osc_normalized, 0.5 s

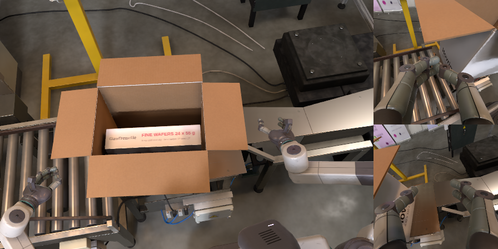R 595 -233 346, 86 0 -52, -12 -97 -21, 64, tips 0 -44 146, 12 35 147, -12 40 147. L 534 610 350, 81 -34 -47, -39 -92 0, 0, tips 0 2 143, 12 -1 145, -12 -1 145. Camera 38 156 1523, 46 -5 -89, -16 -99 -3

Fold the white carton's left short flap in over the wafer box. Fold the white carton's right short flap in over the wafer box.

[-0.129, 0.056, -0.195, -0.209, -0.212, 0.467, 0.25, 0.000, 0.045, 0.000, 0.000, -0.050, 0.001, 0.000, -0.043, 0.000, 0.000, -0.002, 0.001, 0.000, 0.000, 0.000, 1.00, 0.000, 0.000, 0.000, 0.000, 0.000, 0.000, 0.000, 0.000, 0.000]
